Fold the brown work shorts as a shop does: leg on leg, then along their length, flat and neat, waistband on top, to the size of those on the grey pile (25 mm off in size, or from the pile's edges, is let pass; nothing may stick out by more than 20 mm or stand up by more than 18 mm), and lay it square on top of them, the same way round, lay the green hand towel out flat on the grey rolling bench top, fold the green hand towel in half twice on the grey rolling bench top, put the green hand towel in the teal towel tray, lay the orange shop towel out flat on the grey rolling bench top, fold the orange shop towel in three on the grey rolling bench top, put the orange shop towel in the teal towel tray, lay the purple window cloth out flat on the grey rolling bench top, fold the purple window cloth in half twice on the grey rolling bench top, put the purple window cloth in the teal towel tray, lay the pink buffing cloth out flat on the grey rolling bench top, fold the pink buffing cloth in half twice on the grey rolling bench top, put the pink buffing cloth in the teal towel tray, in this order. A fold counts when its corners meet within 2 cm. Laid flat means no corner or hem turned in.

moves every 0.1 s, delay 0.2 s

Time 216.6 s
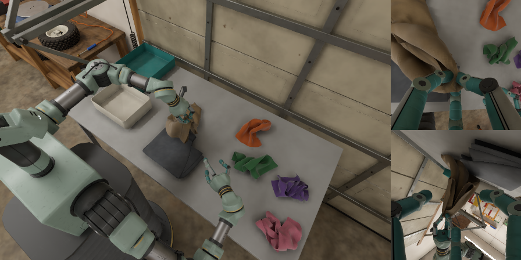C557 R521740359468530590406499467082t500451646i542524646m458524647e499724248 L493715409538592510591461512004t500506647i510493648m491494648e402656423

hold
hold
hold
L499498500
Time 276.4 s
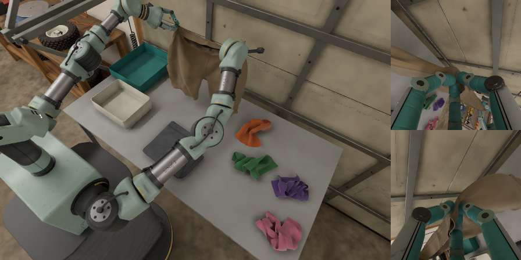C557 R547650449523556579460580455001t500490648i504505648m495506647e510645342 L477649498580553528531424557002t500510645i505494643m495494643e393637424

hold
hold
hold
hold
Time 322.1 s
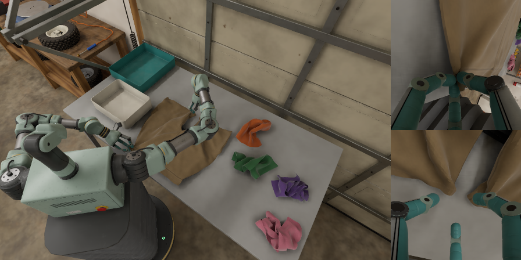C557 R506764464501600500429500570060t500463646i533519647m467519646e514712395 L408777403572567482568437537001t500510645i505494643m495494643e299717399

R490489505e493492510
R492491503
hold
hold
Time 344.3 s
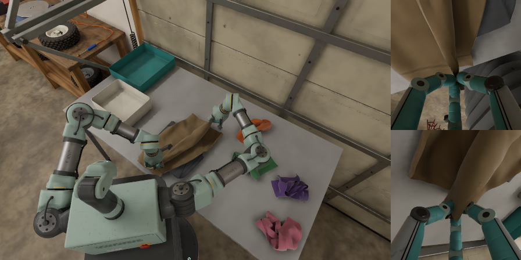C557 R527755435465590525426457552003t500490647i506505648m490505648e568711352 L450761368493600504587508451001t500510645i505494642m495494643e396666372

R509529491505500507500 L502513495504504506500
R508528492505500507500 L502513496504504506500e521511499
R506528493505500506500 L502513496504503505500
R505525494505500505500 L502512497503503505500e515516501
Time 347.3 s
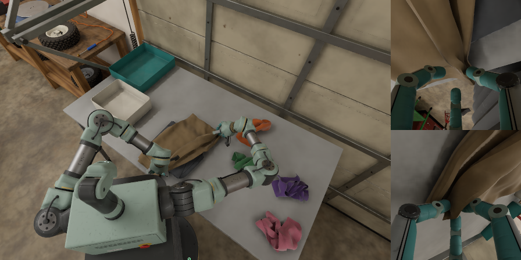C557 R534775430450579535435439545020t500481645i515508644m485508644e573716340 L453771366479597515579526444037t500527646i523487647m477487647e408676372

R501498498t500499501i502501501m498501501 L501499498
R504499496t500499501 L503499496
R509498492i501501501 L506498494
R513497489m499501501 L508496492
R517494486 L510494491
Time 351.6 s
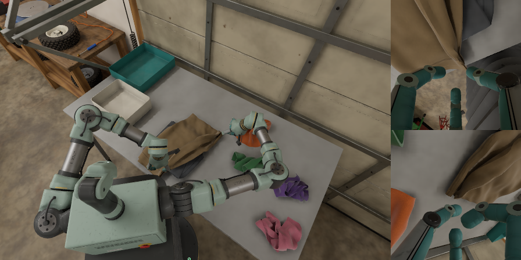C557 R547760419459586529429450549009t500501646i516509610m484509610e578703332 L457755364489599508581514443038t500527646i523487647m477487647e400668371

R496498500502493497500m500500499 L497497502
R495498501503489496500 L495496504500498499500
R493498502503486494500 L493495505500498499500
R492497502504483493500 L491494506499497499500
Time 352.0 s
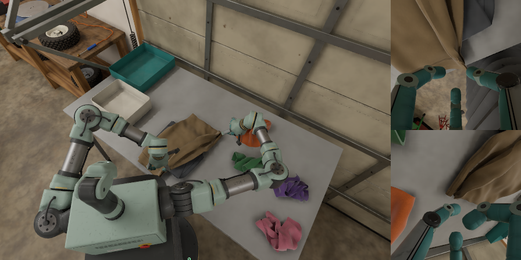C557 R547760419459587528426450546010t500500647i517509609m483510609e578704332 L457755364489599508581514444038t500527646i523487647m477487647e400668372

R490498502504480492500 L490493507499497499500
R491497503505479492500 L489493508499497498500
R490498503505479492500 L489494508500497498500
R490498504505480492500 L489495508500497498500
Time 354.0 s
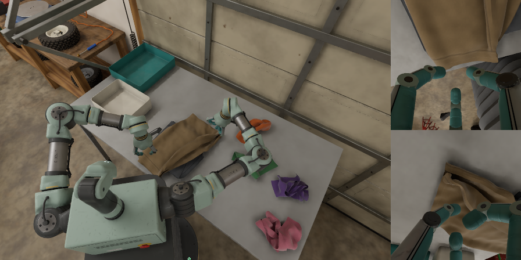C557 R530760427480597513433496426010t500500647i517509609m483510608e566711355 L438748383496600503592505461038t500527646i523487647m477487647e373666372

R486501503500478495500 L486496512500494499500
R486502503500478495500 L486497513500494499500
R485503504501478495500 L487498512499494499500
R485503505501478495500 L486498513499494499500
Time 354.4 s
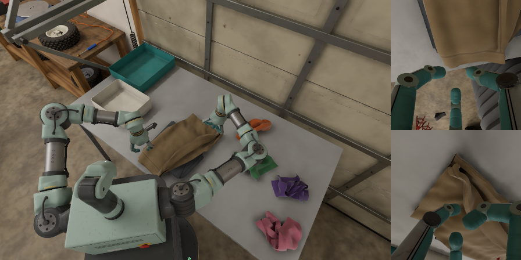C557 R526761429483598507456499410010t500500647i517509609m483510608e562711360 L433746388497600502595503468038t500527646i523487647m477487647e368666371

R485504505500478495500 L486498513500494500500
R485504504500478495500 L485498513500494500500
R485504504500478495500 L485498514500494499500
R485504504501478495500 L484498514500494499500
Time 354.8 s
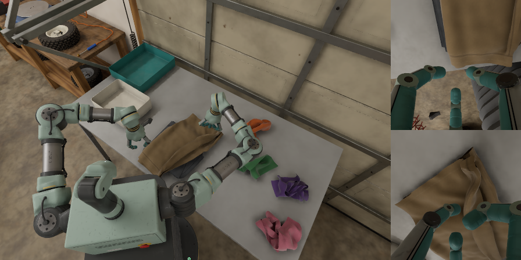C557 R521763431487599503483501401010t500500647i517509609m483510608e558710366 L428746393498600501597503476038t500527646i523487647m477487647e365667371

R485505504500478495500 L484499514500494499500
R485506504500478495500 L484499515500494499500
R485507505500478496500 L486499515500494499500
R485507504501480496500 L487499513500495499500
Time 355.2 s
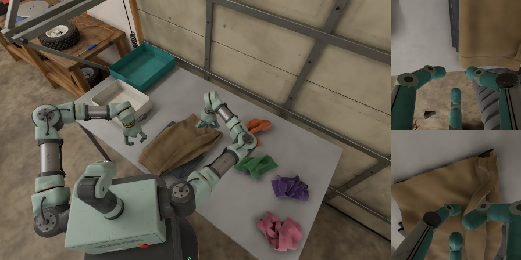C557 R516765433493600501511502401010t500500647i517509609m483510608e553710371 L423746398499600500599501483038t500527646i523487647m477487647e361668370

R487505503501482496500 L488499511500495500500
R490503502501486497500 L490499508500496500500
R493501501500489498500 L493498506
L496498502
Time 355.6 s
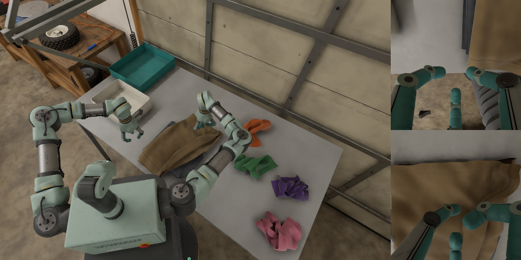C557 R511768434498600500536501407010t500500647i517509609m483510608e549709374 L418746404500600500599500490038t500527646i523487647m477487647e359669370

R497499499
hold
hold
hold
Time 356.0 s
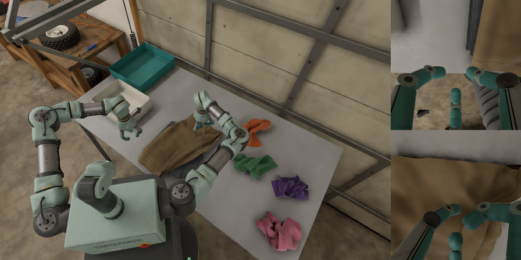C557 R510769435499600500542500409010t500500647i517509609m483510608e548709375 L417746405499600500600501491038t500527646i523487647m477487647e358669370

R500500499499500499500
R500502500498500498500
R501506500496500497500
R501509500494500497500 L499499499
R503512500491500496500
R503513499490500496500
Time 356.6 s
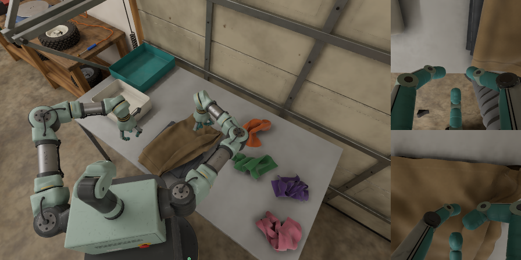C557 R510770435502600496542496409010t500500647i517509609m483510608e546709377 L417746405499600500600501491038t500527646i523487647m477487647e358669370

R505514497489500495500
R506512494489500494500
R507508491492500496500
R507504488
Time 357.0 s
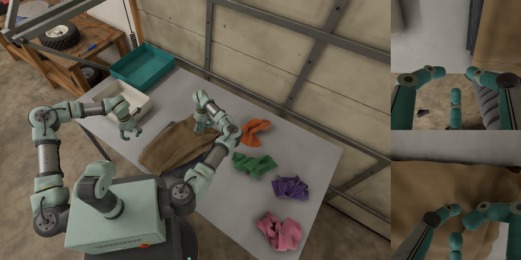C557 R512776435507598483542482411010t500500647i517509609m483510608e539710382 L417746405499600500600501491038t500527646i523487647m477487647e358669370

R507501485
R507500483
R507500484
R507500484
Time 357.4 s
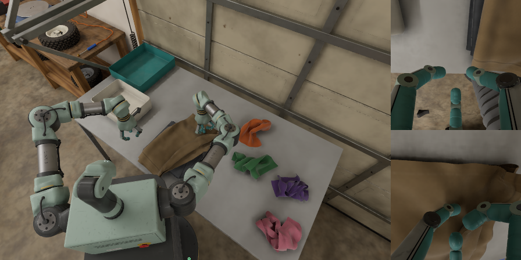C557 R515778431509597478541476412010t500500647i517509609m483510608e542710380 L417746405499600500600501491038t500527646i523487647m477487647e358669370

R506498485
R506496485
R506494485
R506493485
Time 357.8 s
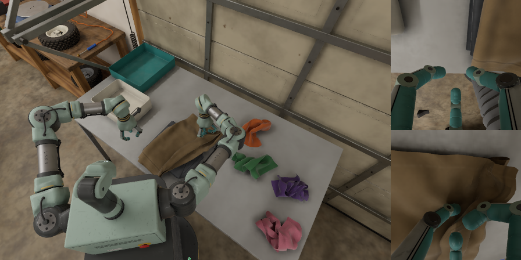C557 R518778425509597479541477412010t500500647i517509609m483510608e547710376 L417746405499600500600501491038t500527646i523487647m477487647e358669370

R504491486
R503489487
R501487487
R500487488
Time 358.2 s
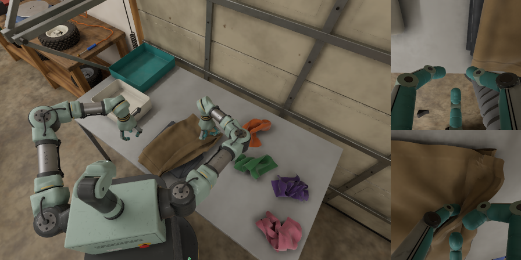C557 R520777421509597479541477412010t500500647i517509609m483510608e550709373 L417746405499600500600501491038t500527646i523487647m477487647e358669370

R499487488
R499487488
R499488486
R499491486
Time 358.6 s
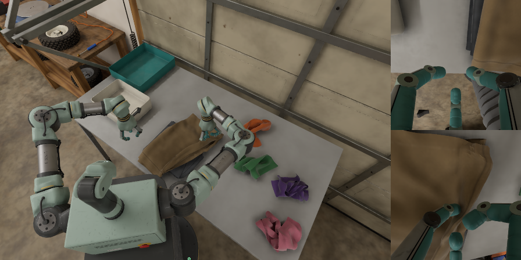C557 R520772416509597479541477412010t500500647i517509609m483510608e554707370 L417746405499600500600501491038t500527646i523487647m477487647e358669370

R499493486
R498494486
R499495488
R499497490
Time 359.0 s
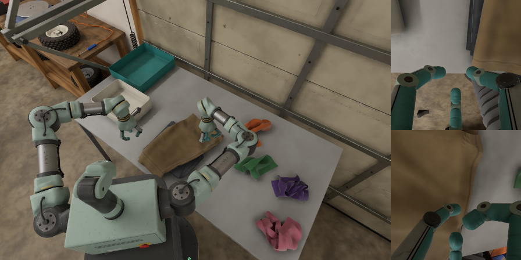C557 R520769412509597479541477412010t500500647i517509609m483510608e557706368 L417746405499600500600501491038t500527646i523487647m477487647e358669370

R499498494
hold
hold
hold
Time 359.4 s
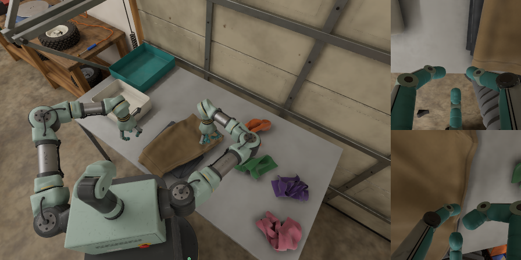C557 R520769409509597479541477412010t500500647i517509609m483510608e558705366 L417746405499600500600501491038t500527646i523487647m477487647e358669370

R498496498501497501500 L498499497501500499500t500509500i508496500m492496500
R497494498502493502500 L496498495501502498500t500517500i515491500m485491500
R495490496504489503500 L493498493502503496500t500522500i520489500m480489500
R494488495506486505500 L491498491503505495500m485491500
R491486494507484507500 L490500489504505494500
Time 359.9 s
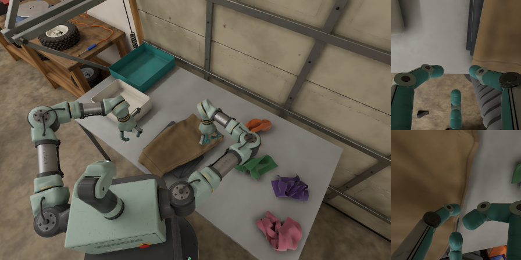C557 R520768409509598480546478414010t500500647i517509609m483510608e559705365 L416746404501600501599499490059t500539647i532481647m468481647e355669369

R490486493508482508500 L490500488504506494500
R488486493508480508500 L489501487504507493500
R488486494508480507500 L489501487504507493500
R487486494508480507500 L489501487504507493500
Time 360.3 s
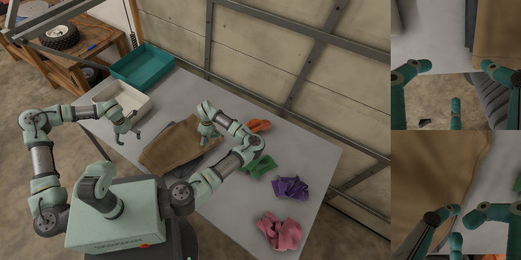C557 R517764408505599489562488422010t500500647i517509609m483510608e562704362 L414746401507600505599494484084t500550646i543475647m457475647e349670366

R487487493508480508500 L489501488504506493500
R486488492508480508500 L489501489504507493500
R486490491508480508500 L489501488504507493500
R485490491509480508500 L489501488504507494500
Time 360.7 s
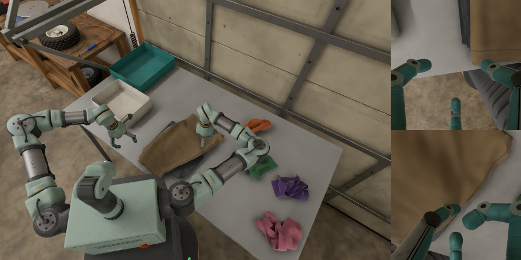C557 R512759406495600500582504443010t500500647i517509609m483510608e566703356 L410747397518598509596485474085t500551646i544475647m456475647e336674361

R485492490508480508500 L489501488504506494500
R484493491508480508500 L489501489504506493500
R484495492508481508500 L489501489504507493500
R483495493508481508500 L489501489504507493500
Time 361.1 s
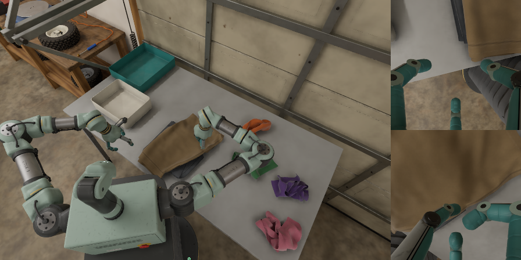C557 R506756403484598508592518466010t500500647i517509609m483510608e569703352 L406747393526596513591480465085t500551646i544475647m456475647e327677356

R483496494508480508500 L489502489504507493500
R483497494508480508500 L489502489504506493500
R483498493508480508500 L489502489504506494500
R483498492508480508500 L490502489504507494500
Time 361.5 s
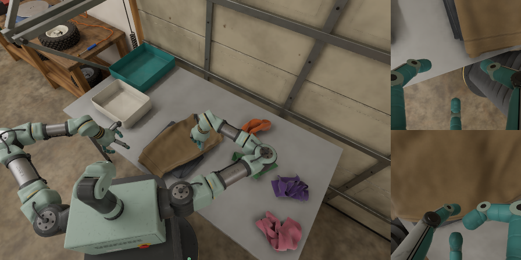C557 R500755401472595512595529492010t500500647i517509609m483510608e571703348 L403748390536592515586474456085t500551646i544475647m456475647e319682349

R482498491509480508500 L490503489504507494500
R480498491509480508500 L490504489504507493500
R478499491508480508500 L490504489504506493500
R477499491508480508500 L490504489504506493500
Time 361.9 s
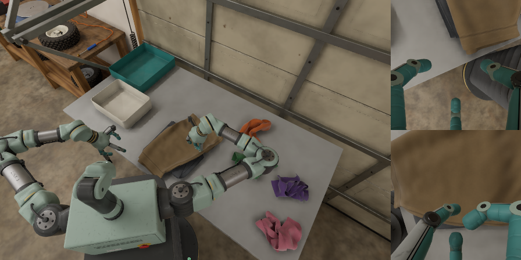C557 R493754398459590514590538520010t500500647i517509609m483510608e572704346 L400750386544588516580470448085t500551646i544475647m456475647e312687342

R477499492508480508500 L490505488504507493500
R476500491508480508500 L490505488504507493500
R476500490508480508500 L489505488504507493500
R475501490508481508500 L489504489504507493500
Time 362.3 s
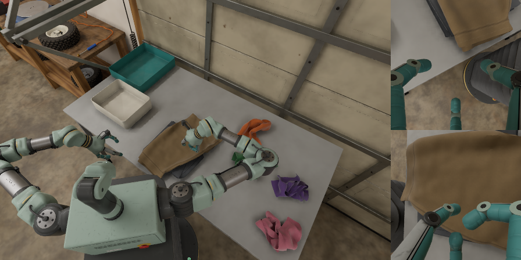C557 R485754395448584510578543546010t500500647i517509609m483510608e572706347 L396751382553583517572466440085t500551646i544475647m456475647e306692334

R474500491508481508500 L490505489504507493500
R472500490508480508500 L491505489504507493500
R471500489508480508500 L491506489504506494500
R471502489509480508500 L491506490504506494500
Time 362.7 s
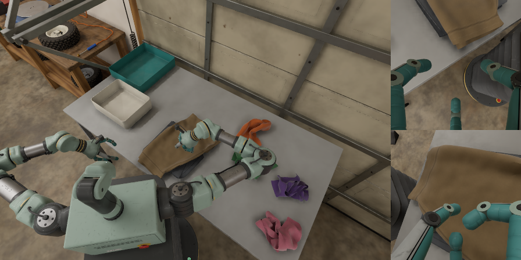C557 R475755392438578504560544567010t500500647i517509609m483510608e570709350 L393753378561577516564464432085t500551646i544475647m456475647e301697326

R471504489508481508500 L490506490504507494500
R473504489508482507500e487510517 L491505490503507494500
R475503491507483507500 L491504490503506494500
R480501493506486505500 L493503492503504495500
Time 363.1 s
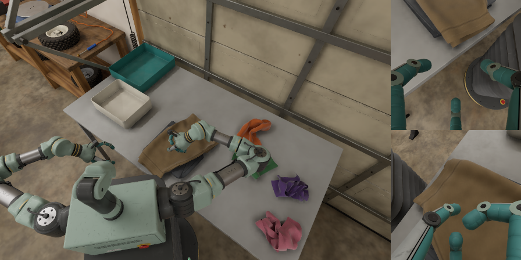C557 R466756388431572496539541582010t500500647i517509609m483510608e567712354 L390755375567572515556463426085t500551646i544475647m456475647e299700321

R485502494504490504500 L495502494502503496500
R492501495502495502500
L500499498
R500499499
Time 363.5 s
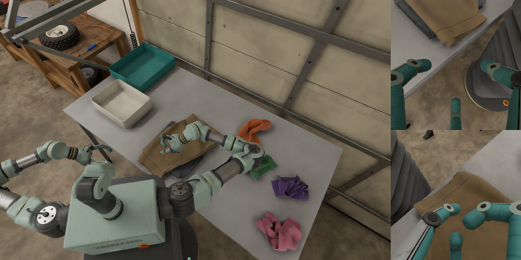C557 R457757385427567488519537591010t500500647i517509609m483510608e562716359 L387757372573567513548462421085t500551646i544475647m456475647e297703315

hold
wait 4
R501499500 L501499499
hold
hold
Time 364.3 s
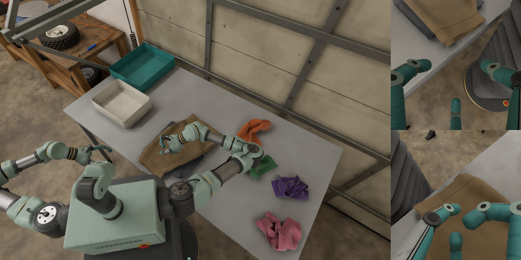C557 R457757385427567488518537591010t500500647i517509609m483510608e562716359 L387757372573567512548462421085t500551646i544475647m456475647e297703315

hold
B500500499
B500503494
B501507484
B502513471
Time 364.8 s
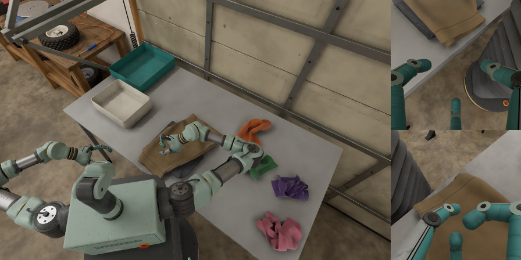C557 R457757385427567488519537591010t500500647i517509609m483510608e562716358 L388757372573567512548462421085t500551646i544475647m456475647e297703316

B503519459
B503525449
B504529440
B505532431
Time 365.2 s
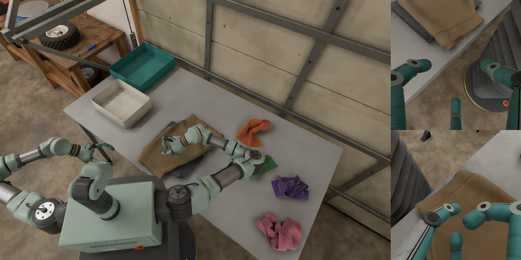C557 R461757383426567495527537589010t500500647i517509609m483510608e562716345 L390757376574567506541462417085t500551646i544475647m456475647e293703331

B507534424
B507536420
B507538418
B507539417
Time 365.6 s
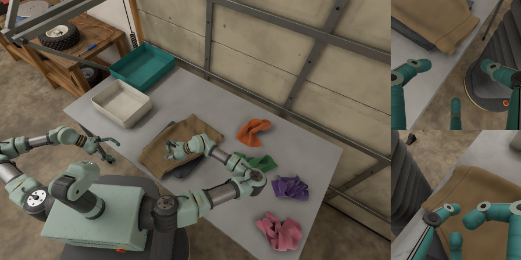C557 R466757377426567510544537582010t500500647i517509609m483510608e558716318 L395757385574567491523462410085t500551646i544475647m456475647e292703361

R499498498 B507538418
B507536422
B506534427
B505531434
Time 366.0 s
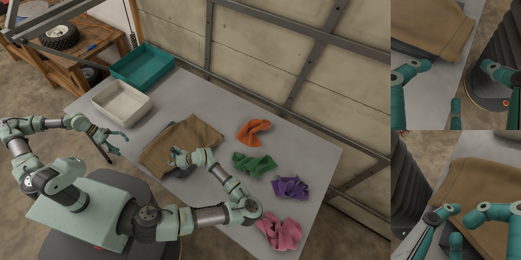C557 R470757369431567526562537569010t500500647i517509609m483510608e546716291 L403757393570567474502462408085t500551646i544475647m456475647e297703393

B504527442
B504522452
B503517463
B501511475
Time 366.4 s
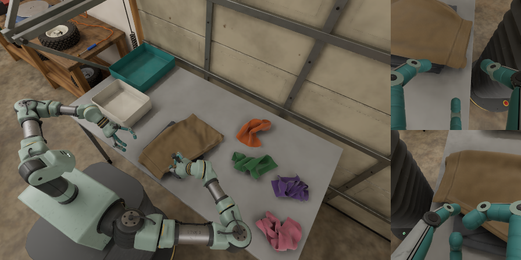C557 R472757363437567538574537557010t500500647i517509609m483510608e534716273 L411757398564567461485462409085t500551646i544475647m456475647e306703416

B500506487
hold
hold
hold
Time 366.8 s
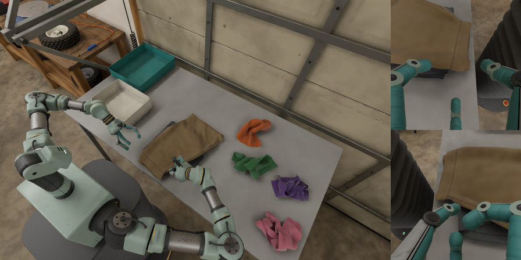C557 R473757360439567542577537552010t500500647i517509609m483510608e530716268 L414757400561567457479462410085t500551646i544475647m456475647e309703422

hold
hold
hold
hold
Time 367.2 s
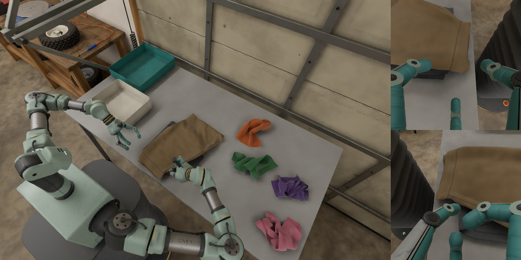C557 R473757360439567542577537552010t500500647i517509609m483510608e530716268 L414757399561567458479462410085t500551646i544475647m456475647e309703422

hold
Rt500498500i500500501m500500501
Rt500483505i504503514m495502515
Rt500456508i522513533m478512534
Rt500436503i543525536m457525536
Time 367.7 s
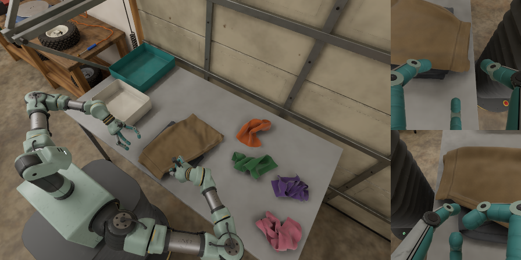C557 R473757360439567542577537552013t500496648i517510612m483510612e530716268 L414757399561567458479462410085t500551646i544475647m456475647e309703422

Rt500441496i546526523m455527523
hold
Rt500479494
Ri507505499m492504499
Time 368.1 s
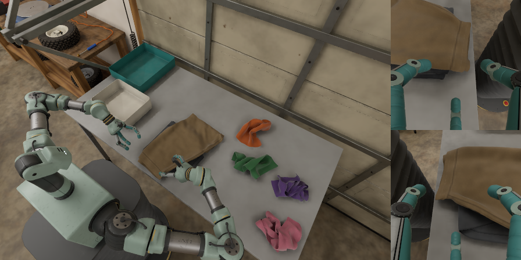C557 R473757360439567542577537552130t500428650i564536648m437537648e530716268 L414757399561567458479462410085t500551646i544475647m456475647e309703422

hold
R499500499t500505499i495498499m504497499 L500500499
R498503499t500512500i490494500m510494500 L501503498
R496507499t500512499 L502507497
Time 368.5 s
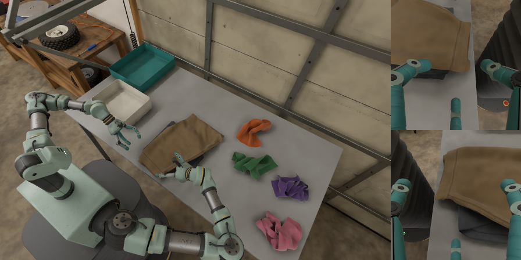C557 R473757360439567542577537552142t500420647i569540647m431540647e530716268 L414757399561567458479462410085t500551646i544475647m456475647e309703422

R494511499499500499500t500510499i491495499m509495499 L504511497501501501500
R492514500t500506499i491495499m509495499 L505515496
R490517501499501499500t500505500i491494500m509495500 L507517496502501501500
R488519503t500505500i490494500m510494500 L508518494
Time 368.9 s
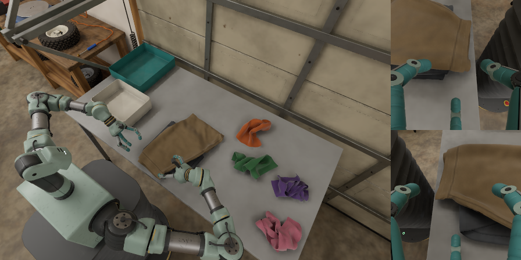C557 R472761360440568542577537552114t500434646i556532647m444532647e530717269 L416761399560568458479462410085t500551646i544475647m456475647e312705423

R486518505499501499500t500506500i495497500m509495500 L511517492502501501500
R485517507499501498500t500508500i496498500m504498500 L513516491
R484515509t500509500i496498500m504498500 L514515489
R484512510t500499500i498499500m502499500 L514513489501500501500
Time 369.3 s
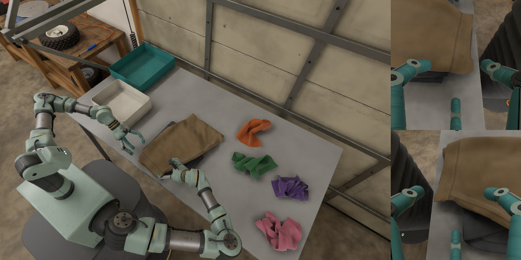C557 R468767362441569542578537551097t500440646i548528646m453527647e529721271 L419767397559569458478464409085t500551646i544475647m456475647e315707425

R484509511t500500501i492496500m508495500 L513509489
R485506510t500502500i498499500m501499500 L512506490
R488504508t500505500 L509503491
R491501506t500505500i502501500 L506502493
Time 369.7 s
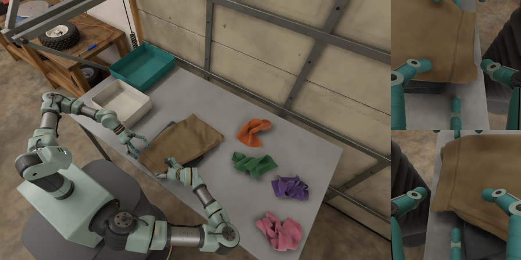C557 R461772366442570542579536550086t500444647i542525647m458524647e528726279 L425772393558570459478464409085t500551646i544475647m456475647e324710427

L503500496
R497499501
hold
hold
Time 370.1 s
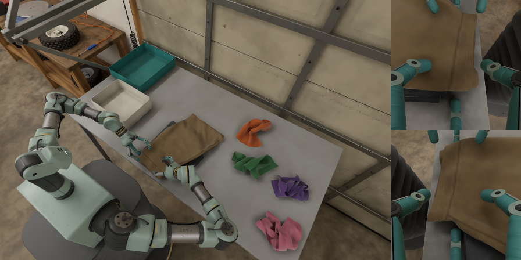C557 R459773368442570542579536550086t500449647i544526647m456525647e528727282 L426773392558570459478464409085t500551646i544475647m456475647e326711428

hold
R497498500 L502499498
R495498501 L504499496
R492499503 L508499494
R490499504 L510499493e514499504
R488499505 L512499492
